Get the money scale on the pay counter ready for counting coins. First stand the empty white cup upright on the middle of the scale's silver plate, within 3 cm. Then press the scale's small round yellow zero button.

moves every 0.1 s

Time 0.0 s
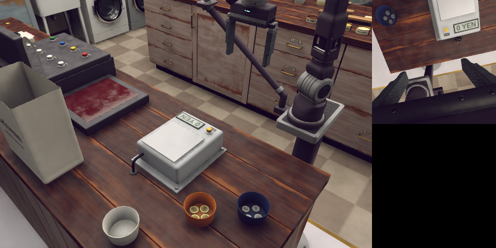C539 R541596444500600500426500567110e600545459

hold
R494504494499500501500
R486510486498501502500
R476517477496501504500
R469522471495501505500
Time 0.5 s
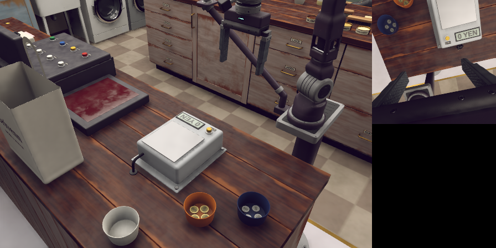C539 R535601438497600497427500568110e597545457

R464525467494501506500
R462527464494502507500
R462527464493502507500
R462528464493502508500
R462527464492502508500
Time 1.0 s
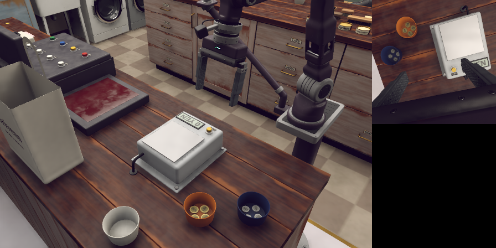C539 R516615421486598487429499570110e585547450

R462526464492502509500
R461526464492502509500
R462527464492502509500
R462528464492502509500
R462529464491502509500
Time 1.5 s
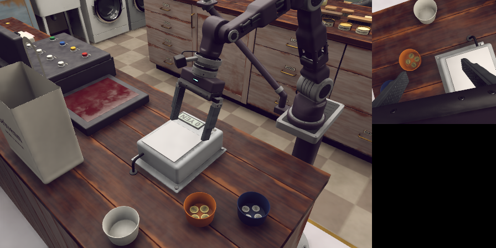C539 R497629403473593476432499573110e573552442

R462528465492502509500
R462528465492502509500
R463527464492502508500
R463526464492502508500
R464527465494501507500
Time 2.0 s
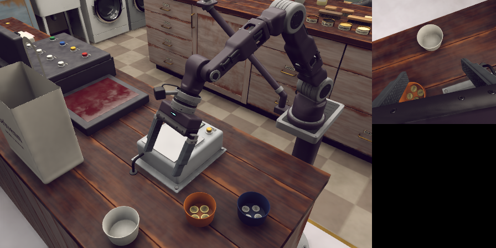C539 R479643385461585466434500575110e559562432

R464530465494501507500
R465531466495501506500
R467532468495501505500
R472531474497501504500
R477529479
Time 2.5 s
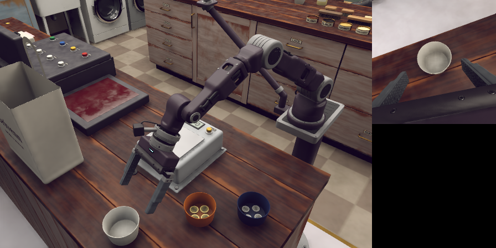C539 R463659370455580462436500576110e546580421

R484520486
hold
hold
hold
R500500500
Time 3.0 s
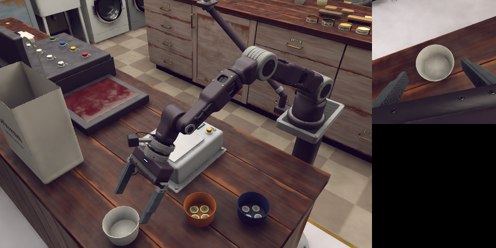C539 R460663368454580461436500577110e543587418

R499502499
R494509496
R490516493
R487520490
R487521488
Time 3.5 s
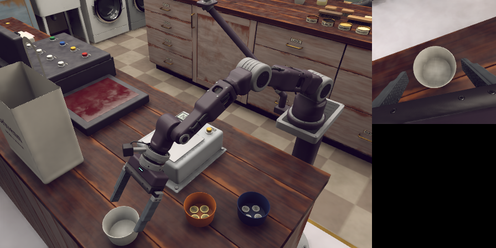C539 R456669365454580461436500577110e540593416

R487522488
R488520490
R489516492
R492512495499500500473
R495508497
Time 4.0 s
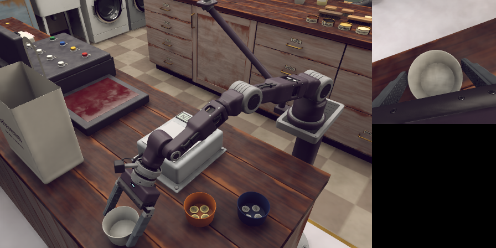C539 R451677361454580461436500576110e536608413

R496504499
R498501499500500501500
hold
hold
hold
